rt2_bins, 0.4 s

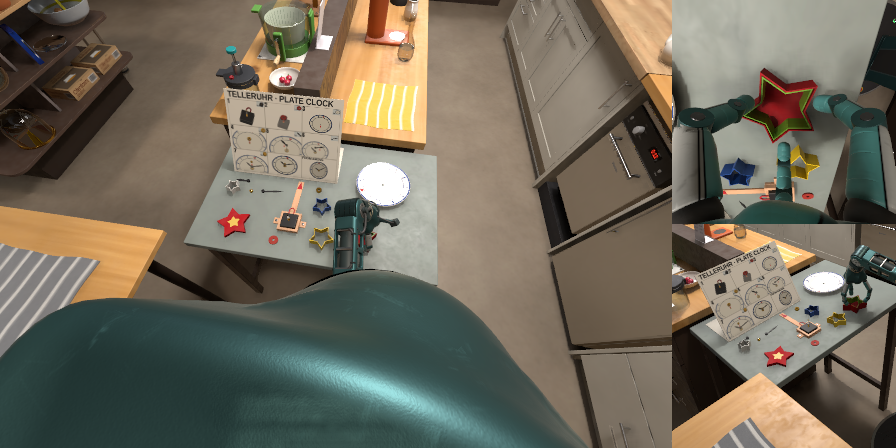R 473 92 50, 0 0 -100, -93 36 0, 78, tips 0 -48 153, 41 24 152, -40 23 153. Base. Camera 89 24 837, 44 18 -88, 38 -93 0

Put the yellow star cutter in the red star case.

0 112 154 138 128 127 175 111 128 128 128 128 128 128 128 128 128 128 128 128
